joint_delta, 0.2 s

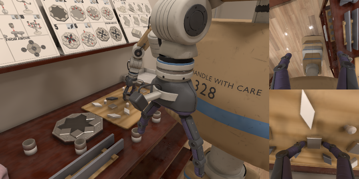R joints 70 142 -131 102 -23 1 29, -110 -658 786, 7 -21 -97, 94 33 0, 50, tips 0 -34 146, 0 33 147. L joints 124 -14 -89 87 -84 32 -77, 283 -32 1032, 0 0 -100, 0 -100 0, 126, tips 0 75 146, 0 -74 147. Torso joints 469. Base. Camera 513 140 1276, -59 -70 -40, -77 64 1

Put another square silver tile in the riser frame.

R498495494499508499503501t500500500i500500500 L499500499500501499501500 B500500500
